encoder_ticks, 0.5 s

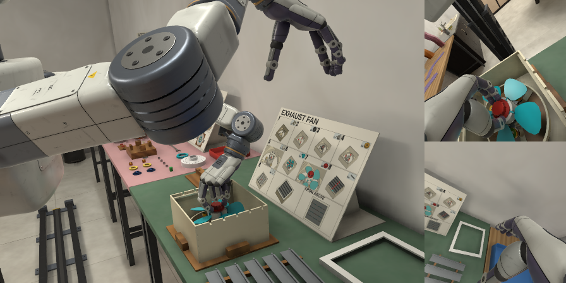R joints 100 29 -65 86 -114 99 -129, 623 -123 1260, 0 0 -100, 100 0 0, 96, tips 15 -12 123, 21 106 124, 4 106 125, -13 107 122, -28 104 102. L joints 84 28 -104 77 123 -87 -116, 485 122 897, 0 0 -100, 94 34 0, 30, tips 15 -25 124, 24 -69 125, 6 -70 125, -10 -40 63, -21 -39 57. Torso joints 730. Base. Camera 353 -762 1346, 14 95 -29, 98 -17 -8
3189,2375,1305,3031,749,3171,578,96,15,-12,123,21,106,124,4,106,125,-13,107,122,-28,104,102,3001,2361,862,2923,3445,1059,725,30,15,-25,124,24,-69,125,6,-70,125,-10,-40,63,-21,-39,57,730,0,0,2048

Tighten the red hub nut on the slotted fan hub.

3189,2375,1305,3030,749,3171,577,96,15,-12,123,21,106,124,4,106,125,-13,107,122,-28,104,102,3022,2566,823,3161,3394,1520,1336,33,15,-22,124,24,-72,125,6,-71,125,-10,-40,65,-21,-39,60,730,0,0,2048
